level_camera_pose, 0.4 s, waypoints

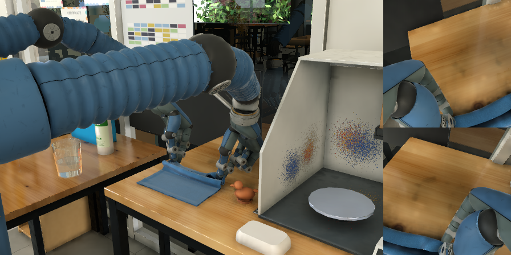R 92 544 1173, -48 87 -10, 64 42 65, 0, tips 27 62 197, 30 88 198, 11 72 103, -18 68 91. L -73 543 1320, -8 88 -46, -56 -43 -71, 0, tips 27 -64 197, 31 -87 199, 11 -72 102, -19 -68 91. Camera 585, -1 31 95, 100 3 0
R523636543452587490564542565000t500500500i500500500m500500500r500500500 L482636580492588454444457429000t500500500i500500500m500500500r500500500

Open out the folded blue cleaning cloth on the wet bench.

R525637545452587491565542564012t499487501i498513501m499498515r500497515 L483637582493589454445458428012t499516501i498486501m500502515r500503515
